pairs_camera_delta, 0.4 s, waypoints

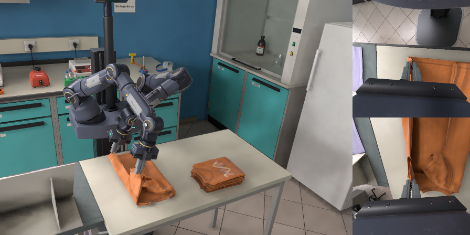R -165 232 1310, -32 91 27, 82 13 55, 3. L -323 173 1563, -42 79 44, 83 14 55, 6. Base. Camera 898, 6 -90 -43

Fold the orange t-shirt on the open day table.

R: position x=+43 y=+12 z=+30 rotation rx=-3.9 ry=-1.8 rz=+2.3 grip=+2 | L: position x=+16 y=+5 z=+12 rotation rx=-2.7 ry=-2.7 rz=+5.3 grip=-5 | base forward=+1 left=+0 turn_left=+0.0
